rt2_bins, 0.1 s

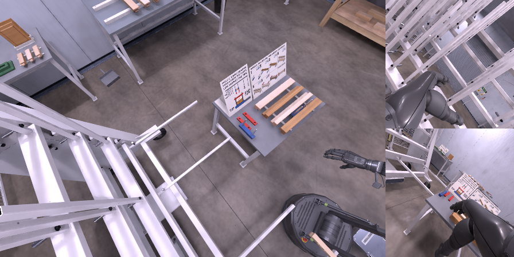R 464 -198 244, 25 0 -97, 97 0 25, 96, tips 15 -12 123, 21 106 124, 4 106 125, -13 107 122, -28 104 102. L 69 746 596, 86 51 -1, 51 -86 2, 92, tips 15 5 125, 21 -101 126, 4 -104 126, -12 -102 122, -28 -101 104. Base. Camera 991 415 1255, 27 -28 -92, -81 -59 -6

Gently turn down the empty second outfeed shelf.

0 128 128 128 128 128 128 0 128 128 128 128 128 128 128 128 128 128 128 128 128 128 128 138 143 131 128 129 129 29 128 126 128 128 129 127 128 129 128 128 130 128 128 131 129 128 128 128
